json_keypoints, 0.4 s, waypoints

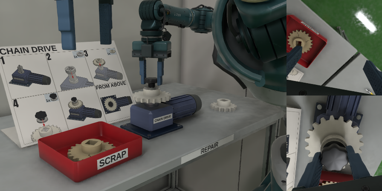R 373 -164 1005, 0 0 -100, -100 2 0, 42. L 348 230 1153, 0 0 -100, 0 100 0, 110. Base. Camera 75 676 1183, 35 -90 -25, -93 -36 -1
{"right": {"points": [372.7, -163.5, 1125.4, 404.0, -164.2, 1005.4, 341.7, -162.9, 1005.3]}, "left": {"points": [347.9, 229.7, 1272.8, 347.9, 294.7, 1152.8, 348.1, 164.7, 1152.8]}, "base": [0.0, 0.0, 0.000]}

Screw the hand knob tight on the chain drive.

{"right": {"points": [371.8, -163.9, 1125.4, 410.1, -164.7, 1005.4, 333.8, -163.1, 1005.3]}, "left": {"points": [347.8, 229.5, 1273.1, 347.8, 294.5, 1153.1, 348.0, 164.5, 1153.1]}, "base": [-0.2, 0.0, 0.000]}
